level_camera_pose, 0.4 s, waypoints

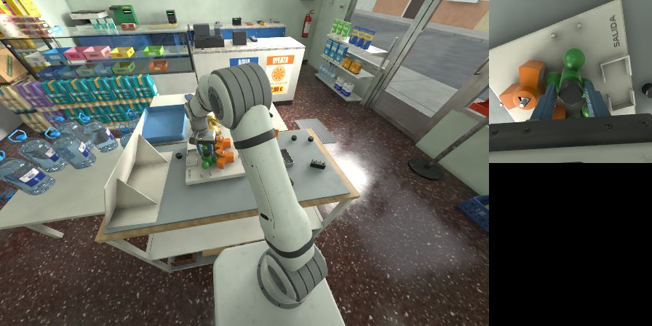R -183 550 561, 0 100 0, -100 0 5, 41. Base. Camera 678, 0 74 67, 100 0 0
R454638390500600500400500505041 B500500500

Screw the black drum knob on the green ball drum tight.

R454638390500600500400500497018
